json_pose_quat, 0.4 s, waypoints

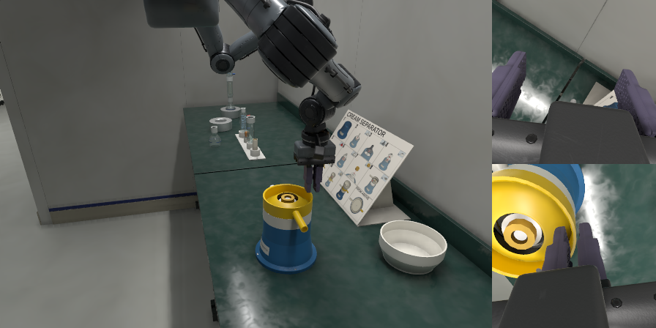R 292 -284 212, 0 0 -100, 99 -10 0, 13. L 574 334 501, 61 25 -75, 40 -92 2, 94. Base. Camera -40 -1040 642, 18 89 -41, 98 -21 -2
{"right": {"position": [0.292, -0.284, 0.212], "rotation": [0.001, 0.742, 0.671, 0.001], "gripper": 0.013}, "left": {"position": [0.574, 0.334, 0.501], "rotation": [0.063, -0.916, -0.193, -0.346], "gripper": 0.094}, "base": [0.000, 0.000, 0.000]}

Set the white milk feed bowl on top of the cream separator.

{"right": {"position": [0.328, -0.299, 0.227], "rotation": [0.002, 0.753, 0.658, 0.001], "gripper": 0.017}}
